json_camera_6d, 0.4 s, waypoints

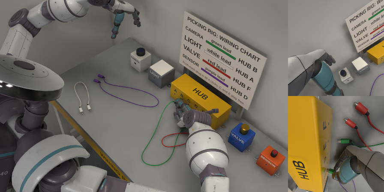R 160 38 1528, -30 -65 70, -8 74 66, 0, tips 22 45 153, 24 73 155, 9 56 79. L -84 -310 1500, 0 67 74, -75 49 -44, 119, tips 22 14 152, 30 -130 154, 6 -130 154. Base. Camera 1209, 0 -67 -74
{"right": {"position": [0.160, 0.038, 1.528], "rotation": [0.950, -0.148, 0.274, -0.076, 0.744, 0.664], "gripper": 0.000, "thumb": [0.022, 0.045, 0.153], "index": [0.024, 0.073, 0.155], "middle": [0.009, 0.056, 0.079]}, "left": {"position": [-0.084, -0.310, 1.500], "rotation": [0.665, 0.552, -0.503, -0.747, 0.495, -0.445], "gripper": 0.119, "thumb": [0.022, 0.014, 0.152], "index": [0.030, -0.130, 0.154], "middle": [0.006, -0.130, 0.154]}, "base": [0.000, 0.000, 0.000]}

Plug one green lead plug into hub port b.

{"right": {"position": [0.161, 0.038, 1.529], "rotation": [0.950, -0.146, 0.275, -0.078, 0.743, 0.664], "gripper": 0.000, "thumb": [0.026, 0.060, 0.148], "index": [0.026, 0.058, 0.149], "middle": [0.009, 0.055, 0.079]}, "left": {"position": [-0.083, -0.311, 1.501], "rotation": [0.665, 0.552, -0.503, -0.747, 0.494, -0.445], "gripper": 0.119, "thumb": [0.022, 0.014, 0.152], "index": [0.030, -0.130, 0.154], "middle": [0.006, -0.130, 0.154]}, "base": [0.000, 0.000, 0.000]}
